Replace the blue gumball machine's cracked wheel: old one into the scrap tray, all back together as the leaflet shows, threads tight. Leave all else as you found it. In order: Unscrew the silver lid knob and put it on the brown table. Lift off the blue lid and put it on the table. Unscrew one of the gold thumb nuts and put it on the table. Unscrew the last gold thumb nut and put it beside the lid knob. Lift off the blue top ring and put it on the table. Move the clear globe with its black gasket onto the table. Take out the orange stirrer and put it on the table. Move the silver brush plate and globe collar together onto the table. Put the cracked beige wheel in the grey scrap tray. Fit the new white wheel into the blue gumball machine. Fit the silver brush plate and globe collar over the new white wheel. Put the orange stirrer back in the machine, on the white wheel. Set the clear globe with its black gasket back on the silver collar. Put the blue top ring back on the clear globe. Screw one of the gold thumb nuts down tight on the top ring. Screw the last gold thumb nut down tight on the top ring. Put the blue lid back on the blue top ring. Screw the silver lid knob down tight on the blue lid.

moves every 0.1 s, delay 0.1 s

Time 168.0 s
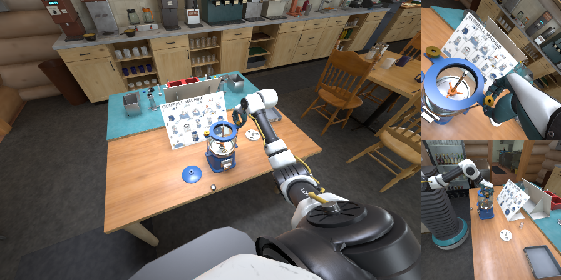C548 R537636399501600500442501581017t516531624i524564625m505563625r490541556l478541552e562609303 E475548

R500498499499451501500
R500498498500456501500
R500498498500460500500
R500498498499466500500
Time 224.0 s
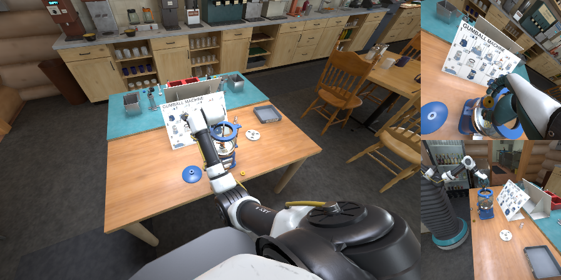C547 R497636383499600500501500600035t516521624i524571625m506571626r490540566l478540559e516620289 E475548

R499498499499563499500
R499498499499562499500
R499498499499561498500
R499497499499554498500
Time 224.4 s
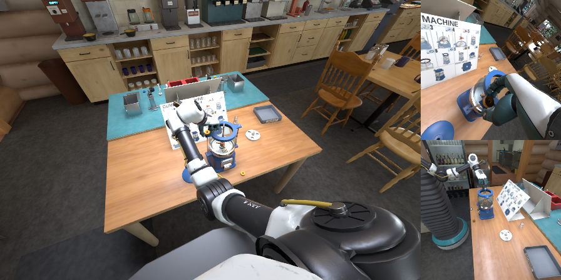C547 R497636383498600500574501567035t516521624i524571625m506571626r490540566l479539560e504612294 E475548

R500496498500545499500
R500497498500528499500
hold
hold
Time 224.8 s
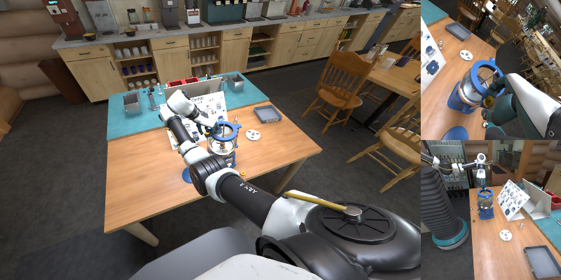C548 R497636383500600501599500513035t516521624i524571625m506571626r490540566l479539560e500598305 E475548

hold
hold
Rt499511500i500489500m500489500
R500499499500499501500t500504499i499498500m500497499
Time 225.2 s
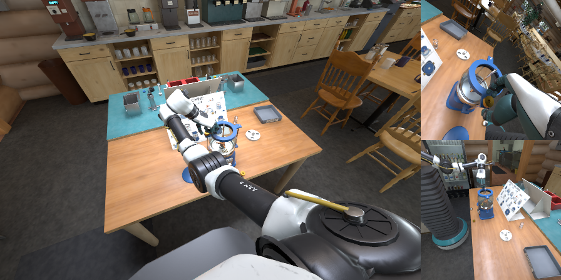C547 R497636383500600500599500511035t516521624i524571625m506571626r490540566l479539560e499598306 E475548

R500498498500498501500t500511498i499495499m500494498r500500498l500500498
R500498498500498500500t500504500i500495500m500498499r500499500l500501500
R499498498500498500500t500498500i500495500m500501500r500500501l500500501
R500498499500495500500t500498500i500501500m500501500r500500501l500500501
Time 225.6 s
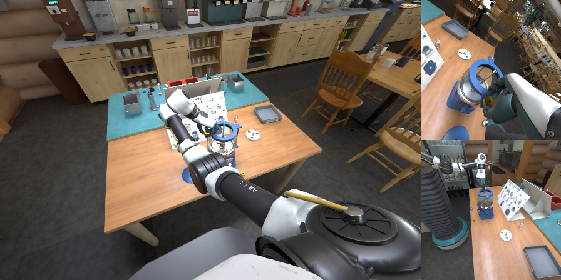C548 R497636383499600500599501513021t515529624i524565625m506565625r490540565l479539558e500598305 E475548

R499499499500477500500t500507498i499499499m500497499r500501499l500500499
R499498498500456500500t501511497i499496498m500495498r500500497l500500497
R499498497500443500500t501510498m500495499r500500497l501500497
R501498497501439500500t500509498i499495499m500495499r500500497
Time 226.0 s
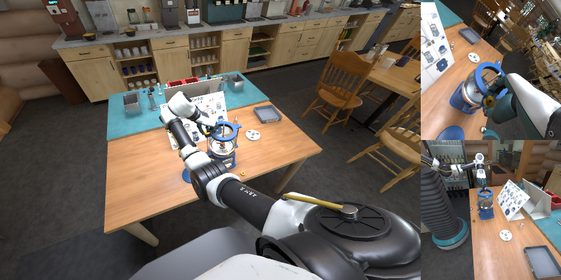C548 R496636383499600499592501540020t516530624i523564625m506565625r490540565l479539558e501605299 E475548

R500498498501438500500t499511497i499494498m500494498r500500497l501501498
R500498499501438500500t499513496i499493498m500493497r500500497l501500498
R500498499501438500500t499514496i499492498m500492497r500500497l500500498
R500498499501438500500t499516495i499492498r500500497l500500498
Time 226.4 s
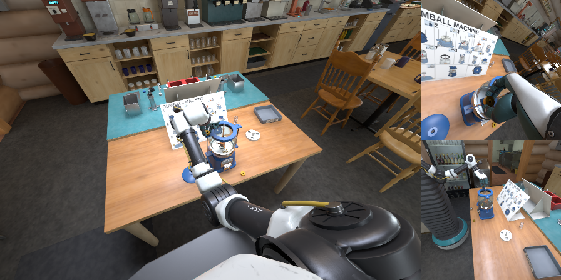C547 R497636383500600499533501594018t517531624i523563625m506564625r490540561l479540555e509618289 E475548

R500498499500438500500l500500498
R500498499500437500500t499518494i499491497m500491497r500501497l500501498
R500498499500437501500l500501498
R499498499499437501500
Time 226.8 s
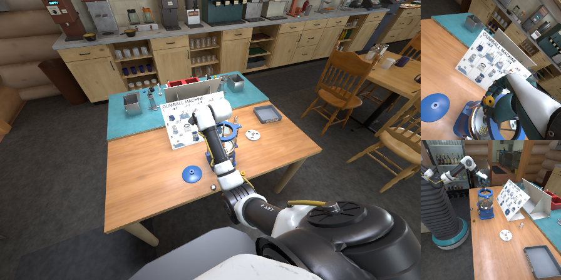C547 R497636383501600500452501588018t517530624i523563625m506564625r491540558l479540553e526620293 E475548

R499498500499438501500
R499498500499438501500i499493498r499501499l500501499
R499498500499440501500
R499498500499443501500
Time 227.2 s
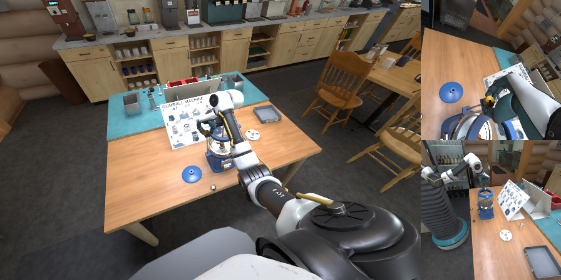C547 R496636383502600500403501524018t516530624i524562625m506563625r490541557l479541551e535611307 E475548

R499498500499450501500t499518494r500502499
R498497499499457501500
R498497499499471501500
hold
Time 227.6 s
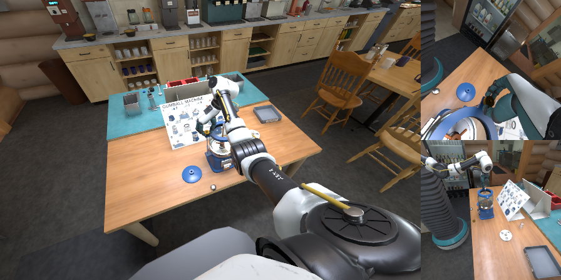C547 R497636383501600501410501457018t517530624i524562625m506563625r490543556l478542551e528595319 E475548

R498497498499496500500
hold
hold
R498498499500501500500t498513497i499495499m500494498
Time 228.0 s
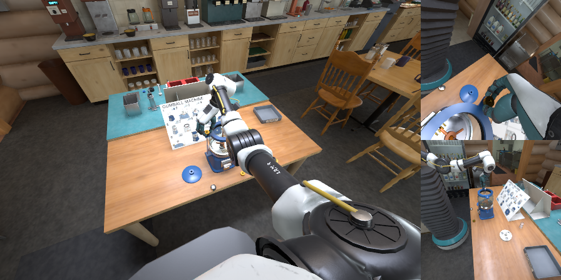C548 R497635383500600500416500446018t517530624i524562625m506563625r490543555l478542551e525590322 E475548

R498498499500504500500t499504499i500498499m500498499
R498498499500517500500t500499500i500501500m500501500
R498499499500531500500t500497500i500504500m500503500
R499499499500541500500t500495500i500506500m500506500
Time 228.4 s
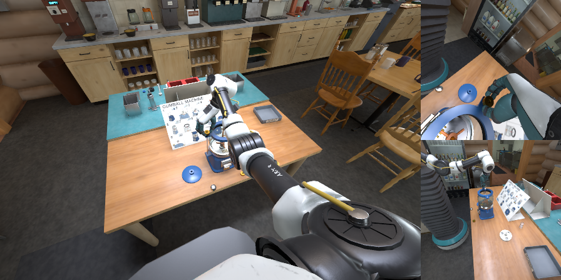C548 R497635383500600501410501457021t517528624i524563625m507564625r490543555l478542551e527593320 E475548

R500499498499550500500t499494500i499508500m500507500r500499502l500499501
R499498498499557500500t498495500r500498506l501498505
R499498497500561501500r500498505l500498504
R499497498501562501500t499499500i500501500r500498507l501498504
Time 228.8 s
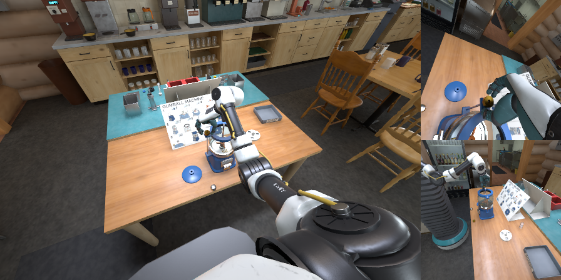C548 R496636383501600499403501524034t516522624i524571625m507571625r490542559l478540554e535609308 E475548

R499498498500562500500l501498503
R499498499500563500500r500499505l501499503
R499499499500563499500r500500502
R499499499500562499500r500500502
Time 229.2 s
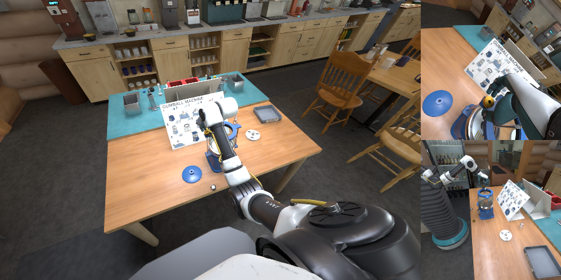C547 R496635383499600499452500588035t515522624i524572625m507572625r490540565l479538558e529620295 E475548

R499499499500562499500l500501501
R499499499500563499500
R499499499500563498500
R499498499499562498500l500500501
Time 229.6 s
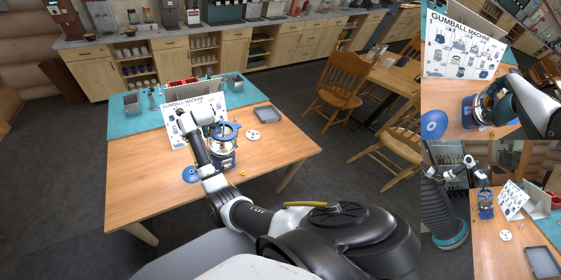C547 R497636383498600500533501594035t515522624i524572625m507572625r490540566l479539559e512619289 E475548

R498498499499562499500
R498498499499561499500
R499498498500554499500
R500497498500543498500
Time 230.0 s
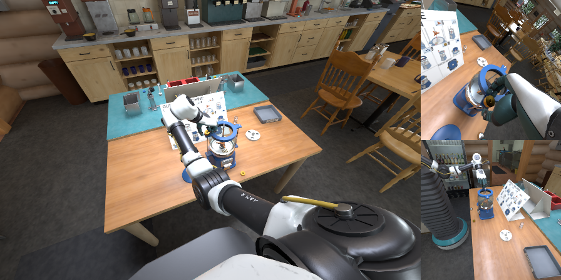C547 R496636383499600500591501540035t515522624i524572625m507572625r490540566l479539560e502607298 E475548

R500497498500526499500
R500496498
hold
hold
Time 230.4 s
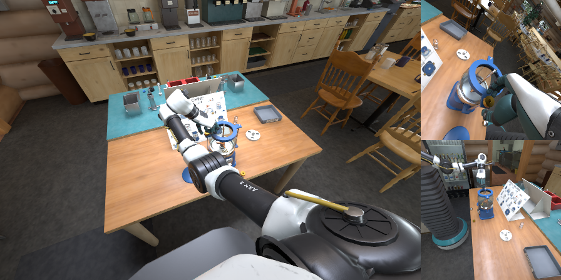C548 R497635383500600501599500510035t515522624i524572625m507572625r490540566l479539560e499598305 E475548

hold
R499498499500499500500t500512500i500489500m500489500
hold
R500498499500498500500t500503500i500497500m500498500
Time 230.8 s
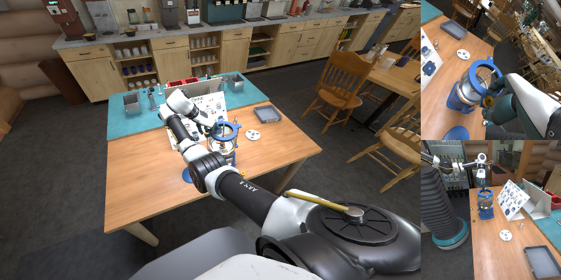C548 R497635383500600500599500511026t515526624i524567625m507567625r490540566l479539560e499598305 E475548

Rt500505498i499499499m500499499r500500499l500500499
R500499499500498500500t501513496i499496498m499496497r500500497l501500497
R499499499500495500500t502519494i499492498m499492497
R499498499500477500500i499492498r500500497
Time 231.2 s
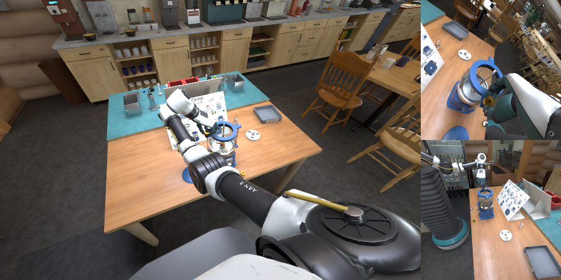C548 R497635383500600500599500514020t515530624i523565625m506565624r490540565l479539558e500598305 E475548

R500498499500458500500t502518495i499491498m500492498r500500497l501500497
R500498499500445500500r500500497
R501498499500440500500m500492497r500500497
R500498499500438500500t501517494r500500497l500500498
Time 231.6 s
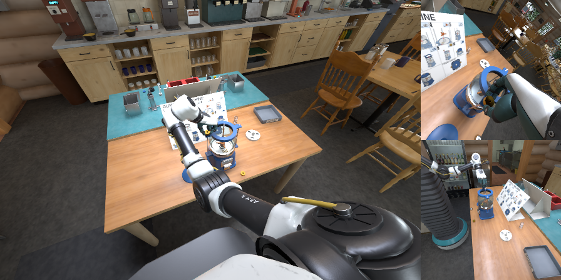C547 R497635383499600499577501564018t515531624i524564625m506564625r491540561l480539555e502609297 E475548

R500499500501438500500
R500499500501438500500r500501497l500501498
R500498500501438500500
R500498499500437500500
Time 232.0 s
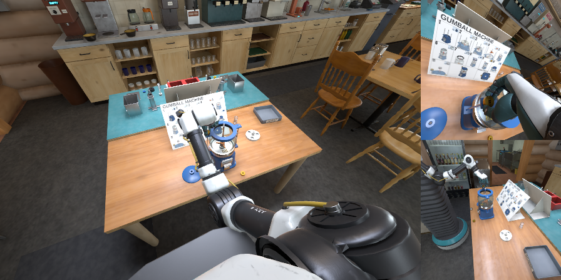C547 R497635384500600499505500600018t516530624i524563625m505563624r491540558l479539552e512619289 E475548

R499499500500438500500t500518494m501494498r499501499l500501499
R499499499500437501500
R499499499499438501500
R499499499499438501500t499518494r500501499l500501499
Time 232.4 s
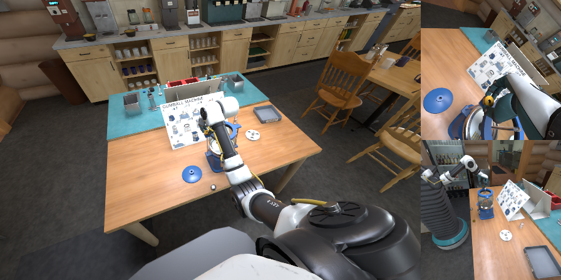C547 R497635383501600501429500570018t516530624i524563625m506563624r490541557l479541551e530619296 E475548

R499499499499437500500
R499499499499440500500
R499499499498442500500r500502499
R499499499498449501500
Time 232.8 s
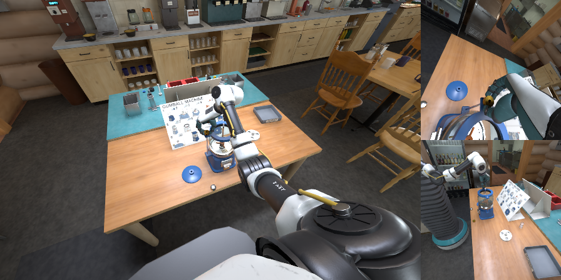C547 R496635383501600501400501497018t515530624i524563625m506563624r490542556l478542551e535608310 E475548

R499498499499456501500
R499498499499470500500
R499496498499484499500
R498494498
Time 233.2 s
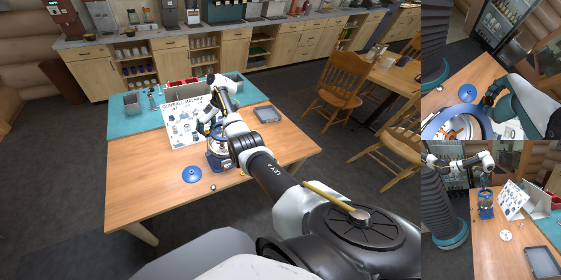C547 R497635384500600501415500448018t516531624i524564625m506564624r490543556l478542550e527592321 E475548

R498493498
hold
R499495498
hold
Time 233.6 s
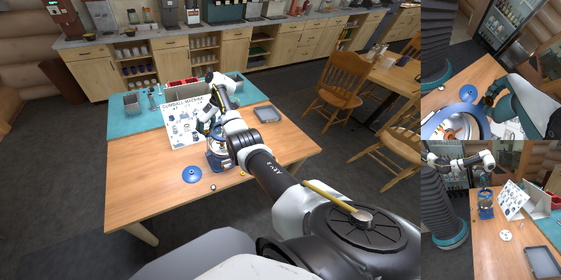C548 R497634383500600501416501446018t515531624i524564625m506564625r490543556l478542550e525590322 E475548

hold
hold
R499492497499508500500
R500487497499516500500
R500483496500524500500
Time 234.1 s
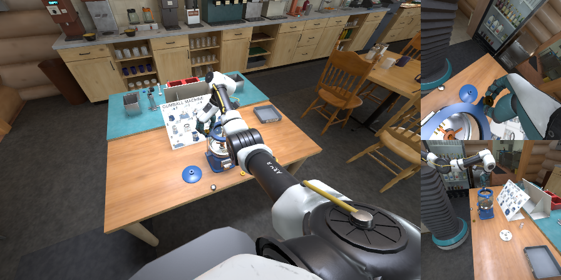C548 R497633383500600500414501448018t515531624i524564625m506564625r490543556l478542550e526591321 E475548

R500483493500527500500t501514496i498493498
R497487481500524500500
R493494469500517500500
R492513463500512500500t502517495i498492497m500491497
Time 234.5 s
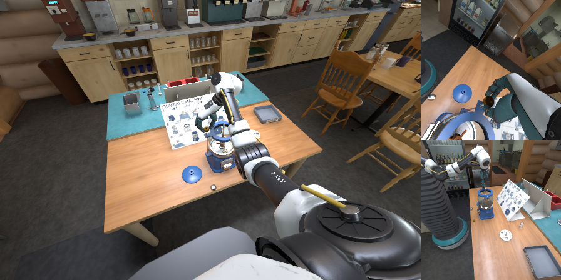C548 R496628381500600500402501478018t514531624i524564625m506565625r490543556l478542550e533602315 E475548

R492531465500509501500
R494546469500509501500
R495550473500508500500m500491496
R496553475500508500500
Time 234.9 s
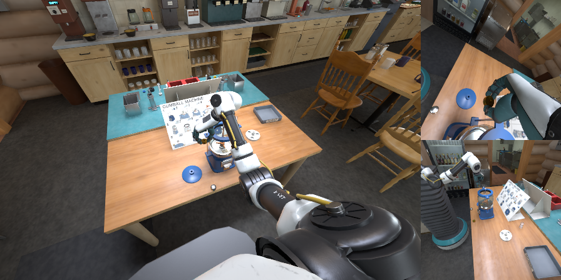C547 R494638368500600501400500493018t514531624i524564625m506565625r490543556l478542550e537616301 E475548

R495554477501508500500
R495555478501508500500
R495555478501508500500
R496555478501508500500
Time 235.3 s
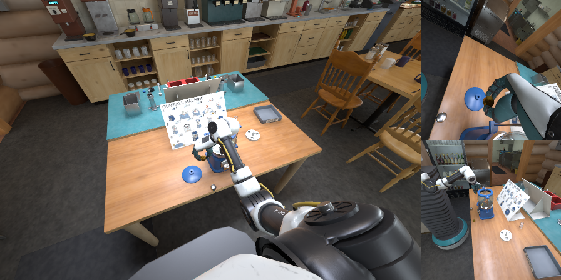C547 R492660359500600501400500504018t514531624i524564625m506564625r490543556l478542550e537625286 E475548

R496554478501509500500
R497552479501509500500
R497550480501508500500
R497545483501507500500
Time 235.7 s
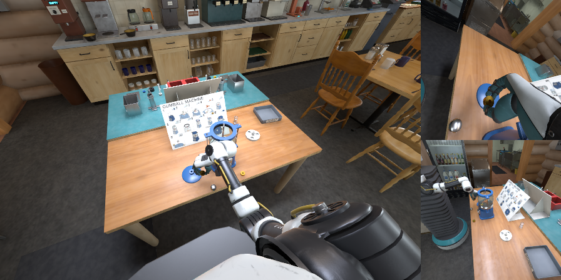C547 R491681352500600501401500516018t514531624i524563625m506564625r490543556l478542550e536630274 E475548

R498537488501505500500
R498528492501503500500
R499522496
R499518498t503517495
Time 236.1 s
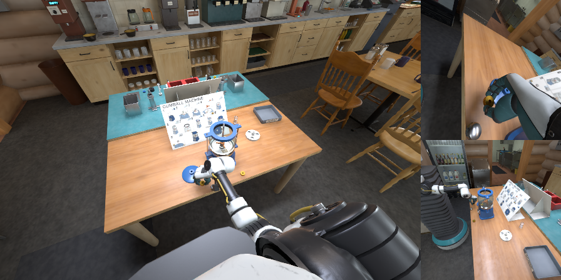C547 R490697347500600502403500523018t514531624i524563625m506564625r490543556l478542550e535631269 E475548

R499515499
R499508499
R499502499
hold
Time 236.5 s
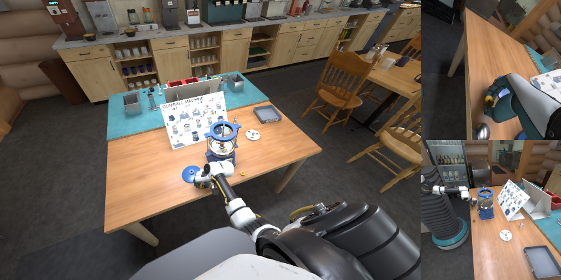C547 R490704346500600502403500523018t516531624i524564625m506564624r490543556l478542550e534631270 E475548

hold
hold
R500499499
Rt500517494
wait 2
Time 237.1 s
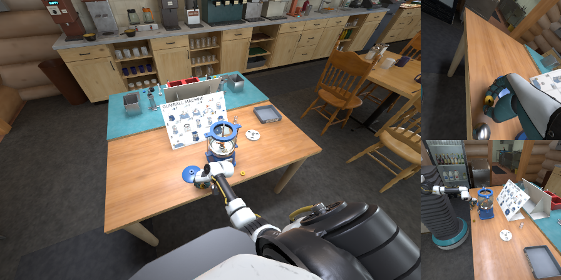C547 R490704346500600502403499523018t516531624i524564625m506564624r490543556l478542550e534631270 E475548

R500500499500501500500t500509498i499496499m500496499
R500498499t501500500i500499500m500499500
R500489499t500498500i500502500m500502500
R500478499t500496500i500504500m500504500
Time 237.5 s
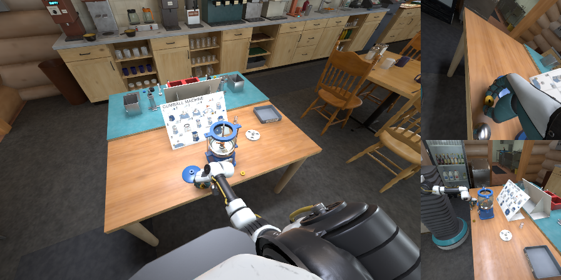C547 R490703346500600502403499524020t516530624i524564625m506565625r490543556l478542550e534631269 E475548

R500466501500503500500t500492500i500508500m500508500r500499502l500499501
R500459503500508499500t500491500i500508500m500508500r500496504l500499503
R501450510500517499500t500494500i500504500m500504500r500499505l501498506
R503444515499525500500r500499503l500500504
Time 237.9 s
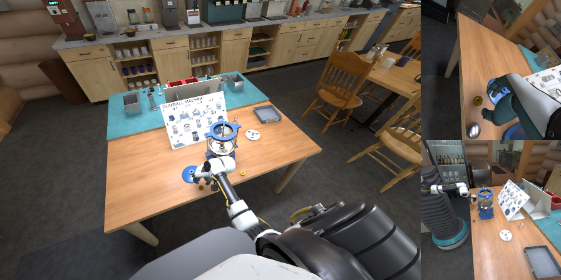C547 R490690347501600503405500530036t516521624i524573625m506573625r490541558l478541552e535632266 E475548

R505441518499530500500t499500500r500500506l500499503
R506441518499531500500l500500502
R505441519499531499500r500499505
R505441520499532499500l500500502
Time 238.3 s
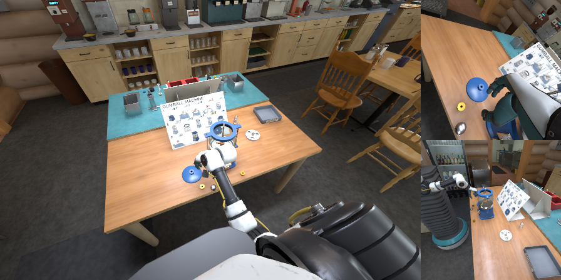C547 R493668354501600501424500565037t515520624i524572625m506573625r490540564l478540557e533632264 E475548

R505441520498532499500l500500502
R505442519498532499500
R505441519499531499500
R505442518499531499500l501499501
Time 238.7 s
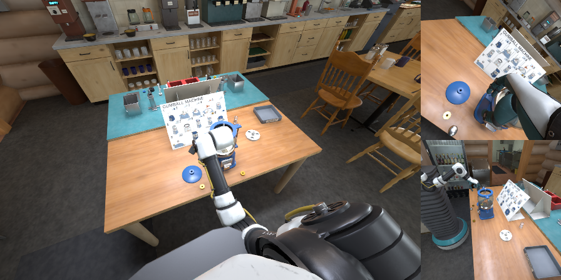C547 R495646361501600498458502591037t515521624i524572625m506572625r490540566l478540559e523630270 E475548

R506447518499532499500
R506456518499532499500
R504468517499530499500
R503478515499529499500
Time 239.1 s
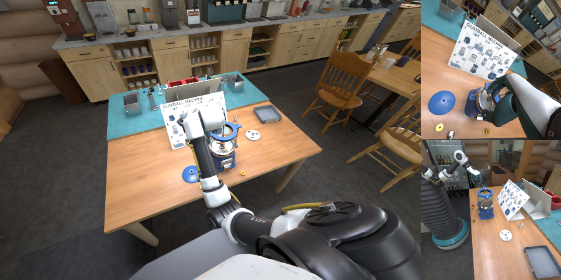C547 R498627368500600497499503600037t515521624i524572625m506572625r490540566l479539560e512623280 E475548

R503486512499530500500
R503492510499531500500
R503497509499531501500
R503501510500531501500
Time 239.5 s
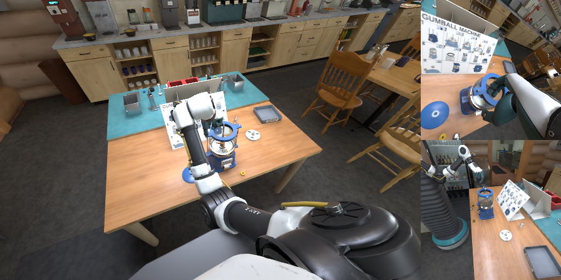C547 R499623373498600495539505592037t515521624i524572625m506572625r490540566l479539560e507617288 E475548

R503506510500532500500
R503509510500532500500
R503510509500532501500
R503510508500531501500
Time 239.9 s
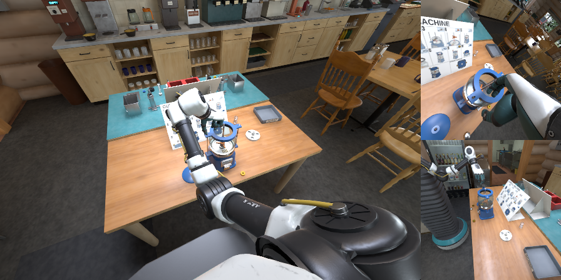C547 R500626378496600496574506568037t515521624i524572625m506572625r490540566l479539560e504612293 E475548

R503509507500527501500
R503507505500522500500
R502503502500513500500
R500500500
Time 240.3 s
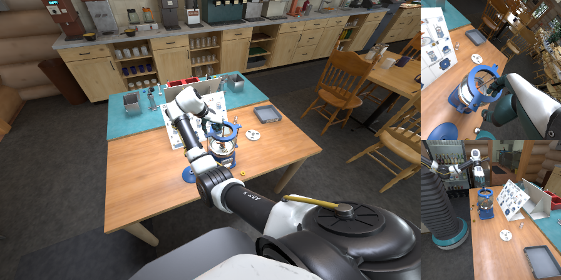C548 R502630381494600498592507539037t515521624i524572625m506572625r490540566l479539560e504607299 E475548

hold
R499499499500500500500
hold
hold
R498504503t500488500i500513500m500513500
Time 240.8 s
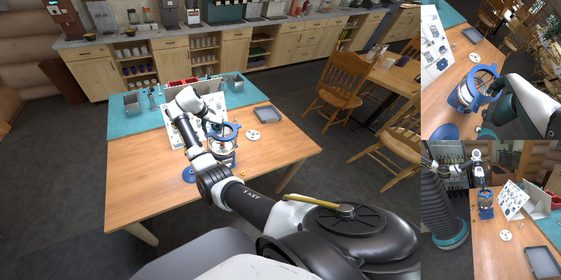C547 R502630381494600498593507536037t515521624i524572625m506572625r490540566l479539560e504606301 E475548

R496511507t500485500i500515500m500515500
R496516508
R496516506i500506500m500506500
R498515503
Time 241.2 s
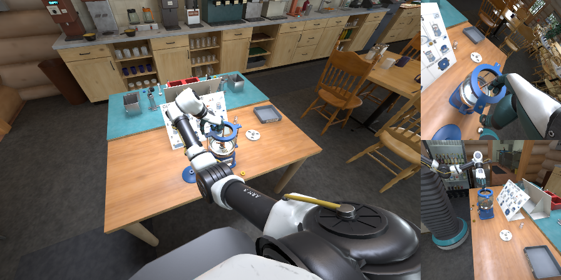C547 R501634384494600497593507537063t515508624i524586625m506586625r490540566l479539560e504605302 E475548

R499513500
R500508498
hold
R499499499
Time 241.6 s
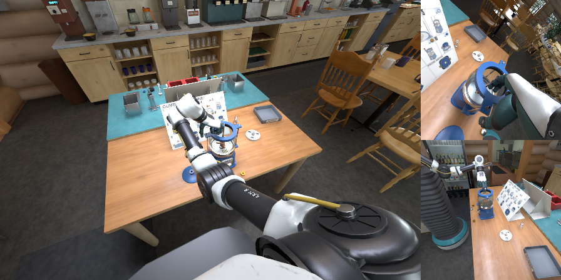C548 R500640384494600497593507537067t515506624i524588625m506588625r490540566l479539560e505606301 E475548

hold
hold
Rt500514500i500487500m500488500
hold
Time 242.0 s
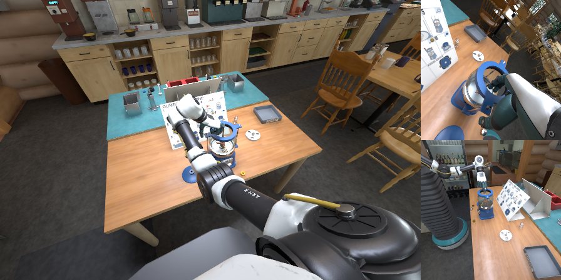C548 R500640385494600498593507537067t515506624i524588625m506588625r490540566l479539560e505606301 E475548

Rt500513500i500488500m500488500
Rt500501500i500501500m500501500
Rt501512498i499496499m500497498r500501498l500501498
Rt502525495i499490498m500491497r500500497l500500497
Rt503531492i498486497m499487496
